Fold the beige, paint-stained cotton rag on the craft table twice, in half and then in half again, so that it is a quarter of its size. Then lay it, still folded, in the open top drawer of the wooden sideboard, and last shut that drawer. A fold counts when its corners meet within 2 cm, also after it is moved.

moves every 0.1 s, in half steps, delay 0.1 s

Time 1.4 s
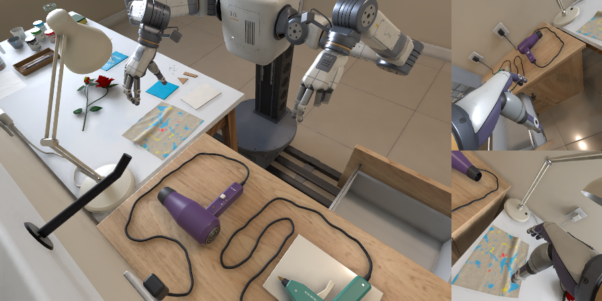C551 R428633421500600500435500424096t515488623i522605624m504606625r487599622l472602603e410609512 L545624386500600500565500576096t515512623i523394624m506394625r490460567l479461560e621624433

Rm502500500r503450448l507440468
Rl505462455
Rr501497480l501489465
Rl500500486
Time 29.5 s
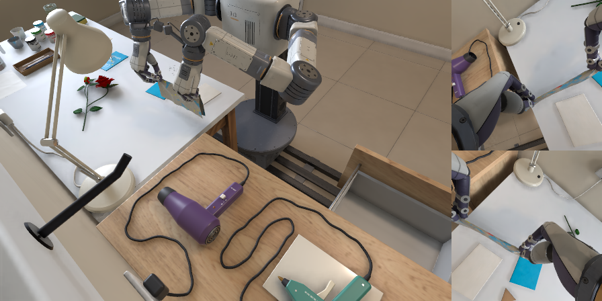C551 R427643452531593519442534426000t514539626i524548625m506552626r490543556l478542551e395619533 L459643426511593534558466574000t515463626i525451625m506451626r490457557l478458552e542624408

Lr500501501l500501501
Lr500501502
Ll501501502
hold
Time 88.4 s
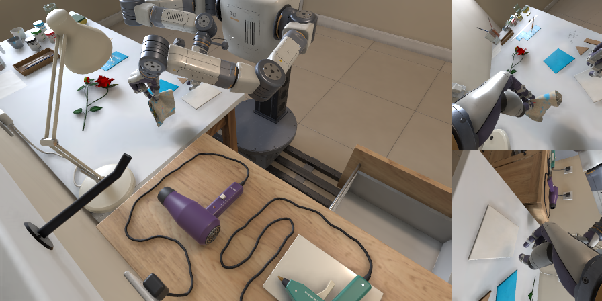C551 R452661463439577481530500405008t515531625i515563626m507543575r490540566l478539560e398615528 L428641426499600501578502437000t514465625i525451625m505451625r490457556l478458551e518627417

hold
hold
hold
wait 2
L507504493504500504500
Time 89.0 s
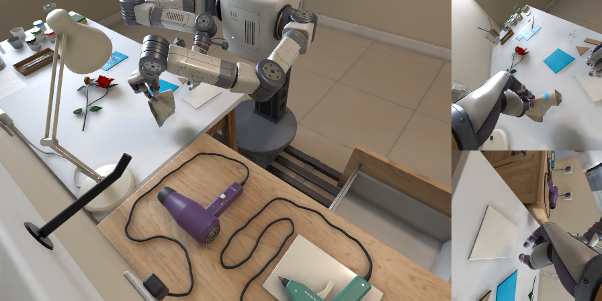C551 R452661463439577481530500405008t515531625i515563626m507543575r490540566l478539560e398615528 L428641426499600501578502437000t514465625i525451625m505451625r490457556l478458551e518627417

L517512484508500509500
L528522471514500515500
L535530464516500520500
L539540460518500522500
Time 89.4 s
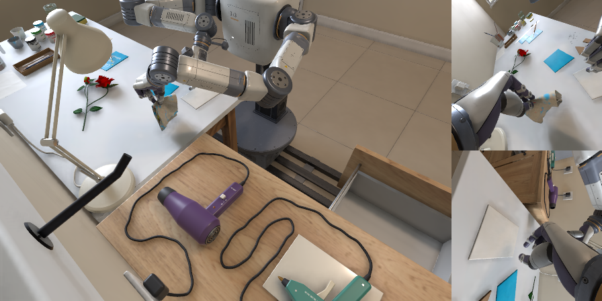C551 R452661463439577481530500405008t515531625i515563626m507543575r490540566l478539560e398615528 L432644422491599508577512438000t514465625i525452625m505451625r490457556l478458551e523632414

L539546460516500520500
L536548466511500512500e550546492
L533550468504500504500e543528493
L528550471
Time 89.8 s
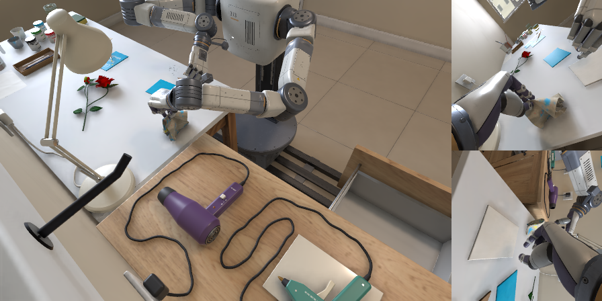C551 R452661463439577481530500405008t515531625i515563626m507543575r490540566l478539560e398615528 L439653414479596517575527440000t514465625i525452625m505451625r490457556l478458551e536644411

L525550474
L522548479
L519548482
L515538486
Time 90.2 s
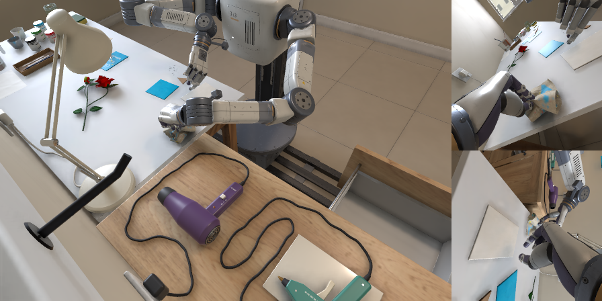C551 R452661463439577481530500405008t515531625i515563626m507543575r490540566l478539560e398615528 L445664409479596517575527440000t514465625i525452625m505451625r490457556l478458551e542649411

L510528490i496510496
L506514495
hold
hold
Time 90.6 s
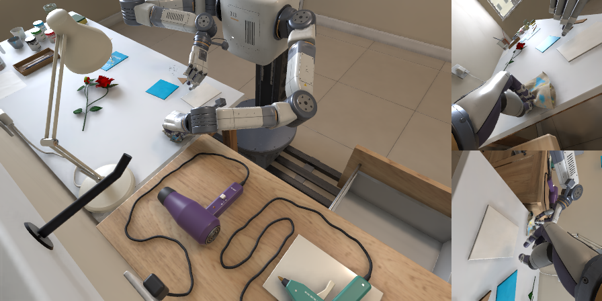C551 R452661463439577481530500405008t515531625i515563626m507543575r490540566l478539560e398615528 L446669408479596517575527439000t514465625i524451625m505451625r490457556l478458551e544652411

hold
L497490503
L493474507
L488456511
L484446515499500499500
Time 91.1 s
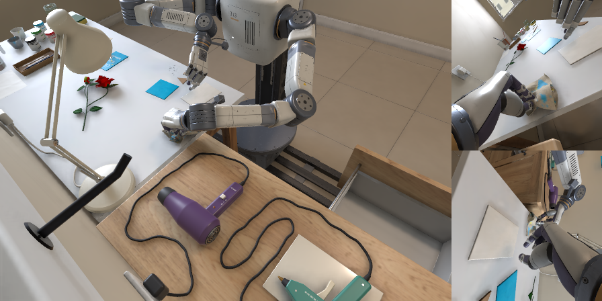C551 R452661463439577481530500405008t515531625i515563626m507543575r490540566l478539560e398615528 L446665408479596517575527440000t514465625i524451625m505451625r490457556l478458551e544651411

L477440522495500494500
L472440529492500488500
L467440532489500486500e453440503
L464440534488500484500
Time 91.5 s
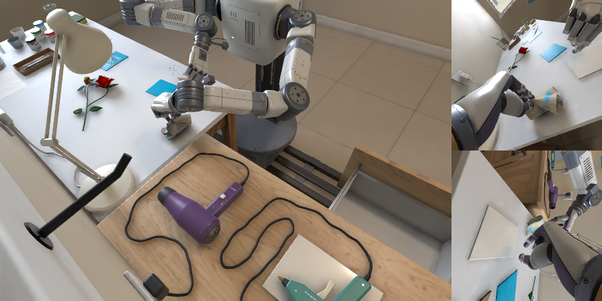C551 R452661463439577481530500405008t515531625i515563626m507543575r490540566l478539560e398615528 L441653413484598513576520439000t514465625i524451625m505451625r490457556l478458551e537644411

L458446540486500485500
L455456545488500487500
L452464545490500490500
L450470547492500491500
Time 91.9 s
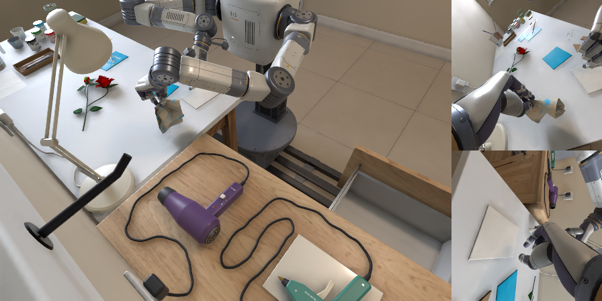C551 R452661463439577481530500405008t515531625i515563626m507543575r490540566l478539560e398615528 L432642421495600504578506437000t514465625i524452625m505451625r490457556l478458551e525631413

L452482545495500494500
L452492545497500497500
L453500541
L456500538
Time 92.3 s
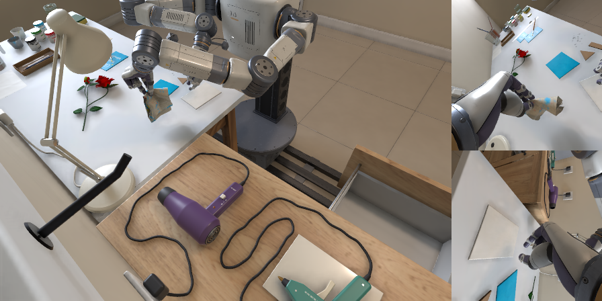C551 R452661463439577481530500405008t515531625i515563626m507543575r490540566l478539560e398615528 L422639431499600501578501437000t514465625i524452625m505451625r490457556l478458551e513625420

L465500533
L477502522e484488512
L491506508501500501500e499496501
L504508496504500504500e510510490
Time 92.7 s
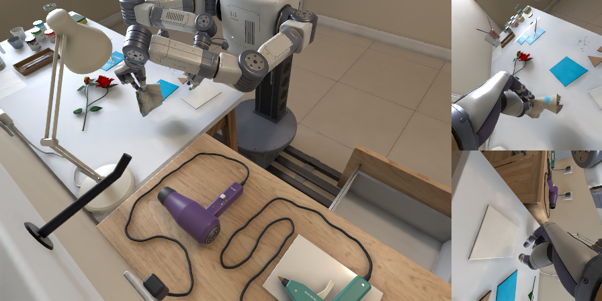C551 R452661463439577481530500405008t515531625i515563626m507543575r490540566l478539560e398615528 L415639437499600501578501437000t514465625i524452625m505451625r490457556l478458551e507623424

L519516482507500510500
L528524471511500514500
L536534466515500519500
L539538463518500522500
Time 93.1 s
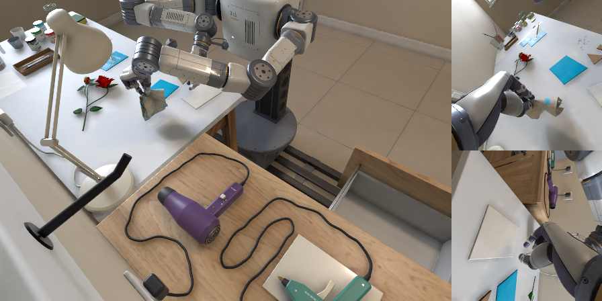C551 R452661463439577481530500405008t515531625i515563626m507543575r490540566l478539560e398615528 L419643433491599507577511438000t514465625i524452625m505451625r490457556l478458551e512629420

L539542463516500517500
L539544463512500513500
L536544466
L536546466
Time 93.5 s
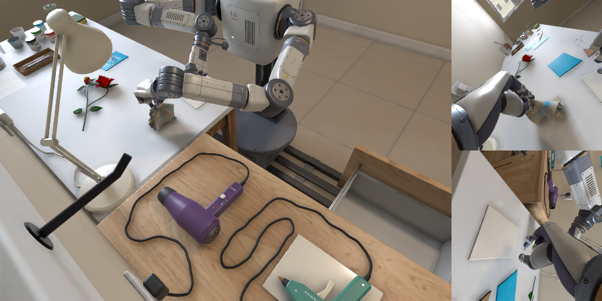C551 R452661463439577481530500405008t515531625i515563626m507543575r490540566l478539560e398615528 L427652425479596517575527440000t514465625i524452625m505451625r490457556l478458551e525642414

L536540466
L538536464
L538532464
L538528467
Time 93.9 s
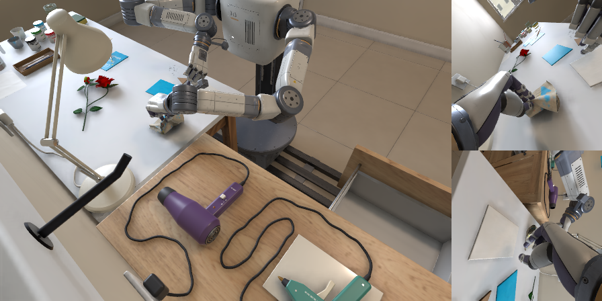C551 R452661463439577481530500405008t515531625i515563626m507543575r490540566l478539560e398615528 L435661418479596517575527440000t514465625i524452625m505451625r490457556l478458551e534648413

L535522467e534506493
L535520467
L531520471
L525520477
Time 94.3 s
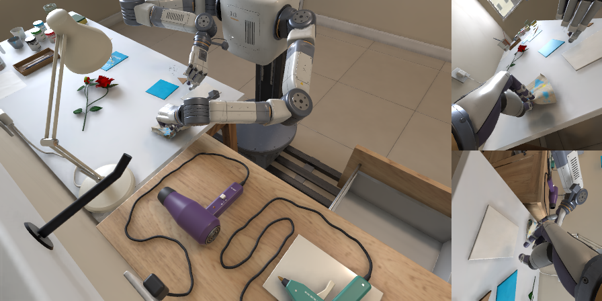C551 R452661463439577481530500405008t515531625i515563626m507543575r490540566l478539560e398615528 L443665411479596517575527440000t514465625i524452625m505451625r490457556l478458551e541650411

L518516481
L513510488
L506506495
L503502497
